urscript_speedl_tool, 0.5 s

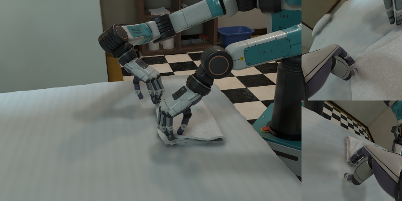R -26 456 988, 0 100 0, 93 0 -38, 46, tips 15 17 122, 21 78 123, 4 78 123, -13 78 120, -27 80 107. L 41 461 770, 0 100 1, 99 0 13, 14, tips 15 -32 122, 21 -60 122, 4 -62 123, -12 -62 120, -28 -62 108. Camera 490, -2 43 90, 100 5 0

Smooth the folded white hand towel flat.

speedl(in_tool([0.002, -0.005, 0.009, 0.00, 0.00, 0.00]), a=5) # right
rq_move(129) # right
set_thumb([0.000, 0.000, 0.000]) # right
set_index([0.000, 0.000, 0.000]) # right
set_middle([0.000, 0.000, 0.000]) # right
set_ring([0.000, 0.000, 0.000]) # right
set_little([0.000, 0.000, 0.000]) # right
speedl(in_tool([0.001, 0.006, 0.000, 0.00, 0.00, 0.00]), a=5) # left
rq_move(255) # left
set_thumb([0.000, -0.016, -0.001]) # left
set_index([0.000, 0.006, -0.002]) # left
set_middle([0.000, 0.018, -0.001]) # left
set_ring([0.000, 0.015, 0.000]) # left
set_little([0.001, 0.013, -0.002]) # left
